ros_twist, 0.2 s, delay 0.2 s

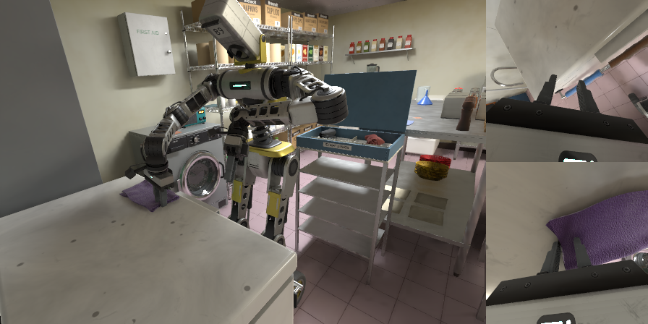R 533 -21 866, 0 -18 -98, -1 -98 18, 27. L 401 199 960, 55 18 -82, -67 -48 -56, 40. Base. Camera 880 715 1266, -68 -64 -34, -67 74 -6

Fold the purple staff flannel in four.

right_twist: {linear: {x: 0.000, y: 0.000, z: 0.000}, angular: {x: 0.00, y: 0.00, z: 0.00}}
right_gripper: {position: 0.024}
left_twist: {linear: {x: 0.000, y: 0.000, z: 0.000}, angular: {x: 0.00, y: 0.00, z: 0.00}}
left_gripper: {position: 0.040}
cmd_vel: {linear: {x: 0.000, y: 0.000}, angular: {z: 0.00}}
